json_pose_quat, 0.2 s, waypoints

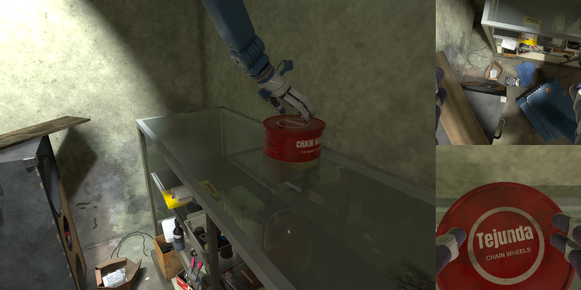R 687 -584 397, 42 -50 -75, -70 -71 8, 90, tips 0 -54 145, 12 53 146, -12 53 146. L 571 211 812, 33 -25 -91, -61 -79 0, 126, tips 0 75 145, 12 -74 147, -12 -74 147. Camera -102 -622 600, 88 31 -36, 32 -95 -5
{"right": {"position": [0.687, -0.584, 0.397], "rotation": [0.169, 0.872, -0.341, 0.309], "gripper": 0.090, "thumb": [0.000, -0.054, 0.145], "index": [0.012, 0.053, 0.146], "middle": [-0.012, 0.053, 0.146]}, "left": {"position": [0.571, 0.211, 0.812], "rotation": [0.067, 0.924, -0.316, 0.203], "gripper": 0.126, "thumb": [0.000, 0.075, 0.145], "index": [0.012, -0.074, 0.147], "middle": [-0.012, -0.074, 0.147]}}

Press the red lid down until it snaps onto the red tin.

{"right": {"position": [0.687, -0.584, 0.383], "rotation": [0.169, 0.871, -0.340, 0.311], "gripper": 0.091, "thumb": [0.000, -0.055, 0.145]}, "left": {"position": [0.570, 0.211, 0.817], "rotation": [0.065, 0.923, -0.316, 0.208]}}
